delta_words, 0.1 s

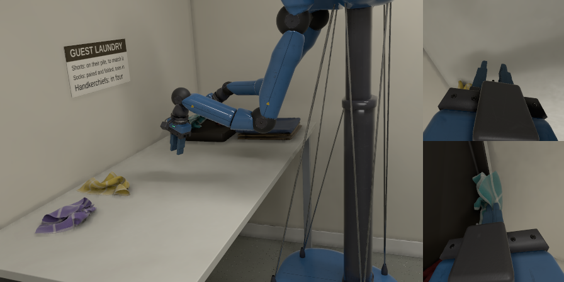R -101 502 2432, -74 60 30, -55 -80 23, 3. L -177 495 1712, -18 96 19, 67 26 -69, 29. Base. Camera 601, -2 27 96, 100 8 0

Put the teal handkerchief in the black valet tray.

R right 14 down 15 near 5 tipnear 1 tipright 1 close 1 L right 0 B500500500
